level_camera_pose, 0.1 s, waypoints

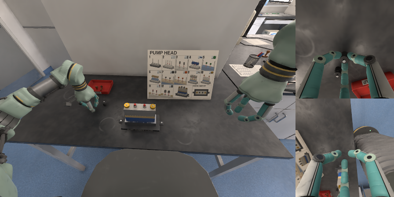R 306 294 224, 0 100 0, -68 0 -73, 21, tips 0 -18 147, 16 10 146, -16 9 147. L -323 479 402, 0 100 0, -100 0 -2, 18, tips 0 16 146, 16 -9 146, -15 -9 146. Base. Head 3 45. Camera 1333, 0 71 70, 100 0 0
R576573306500600500432500427021t500500500i500500500m500500500 L419620351500600500400500498018t500500500i500500500m500500500 B500500500 E500500

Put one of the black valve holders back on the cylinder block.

R576573306500600500432500427020t500501499 L432600348500600500402500483004t500492497i490506495m510505495 E501500
